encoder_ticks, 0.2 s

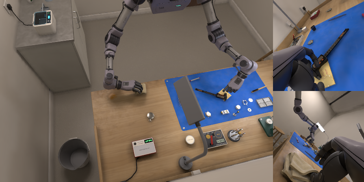R joints 13 36 72 115 -83 -98, 484 -307 50, 28 62 -73, 12 73 67, 29, tips 15 25 124, 22 69 125, 5 69 126, -13 69 122, -33 70 109. L joints 37 17 63 48 -83 -61, 615 331 40, 1 -1 -100, -58 82 -2, 23, tips 15 -20 108, 23 -72 109, 5 -44 74, -11 -40 66, -27 -38 59. Torso joints 520. Base. Camera 1087 -490 1178, -46 13 -88, 23 97 2
2200,2459,2870,3354,1107,938,29,15,25,124,22,69,125,5,69,126,-13,69,122,-33,70,109,2467,2245,2770,2589,1105,1349,23,15,-20,108,23,-72,109,5,-44,74,-11,-40,66,-27,-38,59,520,0,0,2048

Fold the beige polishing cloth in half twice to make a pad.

2198,2458,2874,3354,1109,939,29,15,25,124,22,69,126,5,69,126,-13,70,122,-33,70,110,2467,2245,2770,2589,1105,1349,22,15,-20,108,23,-72,109,5,-43,73,-11,-40,66,-27,-38,58,520,0,0,2048
